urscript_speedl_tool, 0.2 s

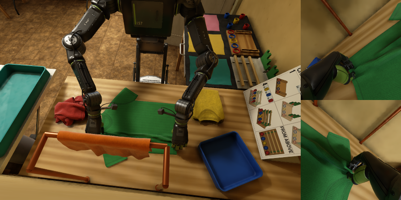R -262 797 262, 1 100 -1, -10 -1 -100, 11, tips 16 36 123, 21 60 124, 4 63 125, -12 59 122, -28 61 109. L 127 797 223, -1 100 -1, 10 1 100, 11, tips 15 -37 123, 21 -61 124, 4 -64 124, -12 -62 122, -28 -64 109. Base. Camera 812, 0 86 52, 100 0 0

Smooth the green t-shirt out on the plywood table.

speedl(in_tool([0.004, -0.002, -0.003, 0.00, 0.00, 0.00]), a=5) # right
rq_move(238) # right
set_thumb([0.000, 0.019, -0.005]) # right
set_index([0.000, -0.010, 0.001]) # right
set_middle([0.000, -0.008, 0.000]) # right
set_ring([0.000, 0.000, 0.000]) # right
set_little([0.000, 0.000, 0.000]) # right
speedl(in_tool([0.000, 0.000, 0.000, 0.00, 0.00, 0.00]), a=5) # left
rq_move(255) # left
set_thumb([0.001, -0.031, -0.013]) # left
set_index([0.000, 0.017, -0.005]) # left
set_middle([0.000, 0.011, -0.005]) # left
set_ring([0.000, 0.008, 0.000]) # left
set_little([0.000, 0.000, 0.000]) # left
set_base([0.000, 0.000, 0.00])
